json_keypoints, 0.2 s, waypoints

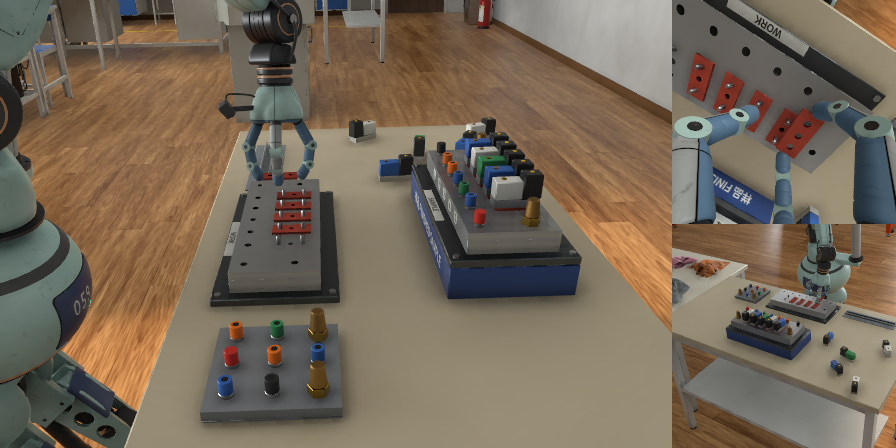R 363 173 909, -1 -20 -98, 6 98 -20, 64, tips 0 -37 146, 36 20 146, -36 20 146. Base. Camera 381 -812 1294, 7 89 -44, 100 -9 -2
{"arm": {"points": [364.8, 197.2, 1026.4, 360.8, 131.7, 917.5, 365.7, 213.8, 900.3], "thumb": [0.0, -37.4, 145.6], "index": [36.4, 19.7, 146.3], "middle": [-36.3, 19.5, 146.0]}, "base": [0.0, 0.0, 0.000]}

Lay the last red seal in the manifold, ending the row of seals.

{"arm": {"points": [370.4, 147.4, 1026.2, 366.8, 88.4, 916.2, 370.8, 155.8, 901.6], "thumb": [0.0, -37.6, 145.4], "index": [32.1, 18.7, 145.7], "middle": [-31.8, 18.6, 145.4]}}
